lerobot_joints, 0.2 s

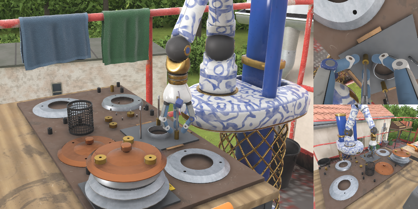R joints -48 18 -20 130 12 33 78, 353 171 859, 0 0 -100, 51 -86 -1, 30, tips 0 -23 147, 20 11 147, -20 12 147. Torso joints 494. Base. Camera 955 1092 1361, -46 -81 -36, -87 50 0
{"j1.pos": -48.5, "j2.pos": 18.5, "j3.pos": -20.5, "j4.pos": 130.2, "j5.pos": 12.4, "j6.pos": 33.0, "j7.pos": 77.9, "grip.pos": 21, "thumb_x.pos": 0.0, "thumb_y.pos": -23.2, "thumb_z.pos": 146.6, "index_x.pos": 19.8, "index_y.pos": 11.4, "index_z.pos": 146.6, "middle_x.pos": -19.7, "middle_y.pos": 11.5, "middle_z.pos": 146.6, "t1.pos": 494.0, "forward.pos": 0.0, "left.pos": 0.0, "turn_left.pos": 0.0}

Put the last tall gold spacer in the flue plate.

{"j1.pos": -50.7, "j2.pos": 12.9, "j3.pos": -22.6, "j4.pos": 128.6, "j5.pos": 8.2, "j6.pos": 39.9, "j7.pos": 81.7, "grip.pos": 22, "thumb_x.pos": 0.0, "thumb_y.pos": -23.6, "thumb_z.pos": 146.6, "index_x.pos": 19.7, "index_y.pos": 11.1, "index_z.pos": 146.6, "middle_x.pos": -20.2, "middle_y.pos": 11.7, "middle_z.pos": 146.6, "t1.pos": 494.1, "forward.pos": -0.1, "left.pos": -0.1, "turn_left.pos": 0.0}
